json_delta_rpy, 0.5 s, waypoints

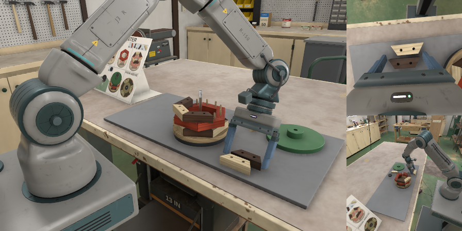R 459 -197 39, -43 -5 -90, -12 99 0, 100. Base. Camera -54 -531 426, 58 70 -41, 76 -65 -4

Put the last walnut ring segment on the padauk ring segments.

{"arm": {"position": {"x": 0.6, "y": 0.3, "z": -5.6}, "rotation": {"roll": -0.4, "pitch": -0.3, "yaw": 0.0}, "grip": 0.70}}
